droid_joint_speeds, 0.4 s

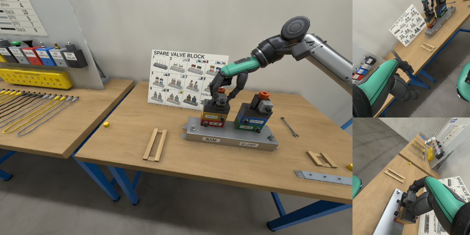R joints 89 59 -54 92 113 -83 -37, 528 -215 211, -4 11 -99, 31 95 9, 22, tips 14 32 123, 24 68 125, 7 69 125, -10 43 56, -22 42 51. L joints 99 124 -41 134 133 -84 -8, 269 329 302, -1 0 -100, -86 50 1, 55, tips 15 -12 124, 24 -81 125, 6 -82 126, -9 -40 66, -22 -39 59. Torso joints 176. Base. Camera 183 -11 429, 76 -10 -65, -11 -99 2

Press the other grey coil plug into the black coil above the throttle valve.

[-0.04, 0.00, 0.00, 0.00, 0.00, 0.03, -0.03, 0.93, 0.000, 0.000, 0.000, 0.000, 0.000, 0.000, 0.000, 0.000, 0.000, 0.000, 0.000, 0.000, 0.000, 0.000, 0.000, 0.00, 0.00, 0.00, 0.00, 0.00, 0.00, 0.00, 0.43, 0.000, 0.000, 0.000, 0.000, 0.000, 0.000, 0.000, 0.000, 0.000, 0.000, 0.000, 0.000, 0.000, 0.000, 0.000, 0.000, 0.000, 0.000, 0.000]
